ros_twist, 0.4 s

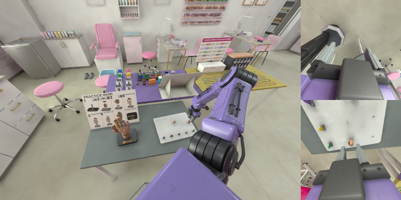R 251 -644 80, 0 0 -100, 88 -48 0, 34. L 298 439 370, 0 0 -100, 99 12 0, 94. Head -42 45. Camera 111 -55 801, 53 -47 -71, -67 -74 0

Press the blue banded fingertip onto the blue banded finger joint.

right_twist: {linear: {x: -0.002, y: -0.002, z: -0.028}, angular: {x: 0.00, y: 0.00, z: 0.00}}
right_gripper: {position: 0.034}
left_twist: {linear: {x: 0.000, y: 0.000, z: 0.000}, angular: {x: 0.00, y: 0.00, z: 0.00}}
left_gripper: {position: 0.094}
head: {pan: 0.00, tilt: 0.00}
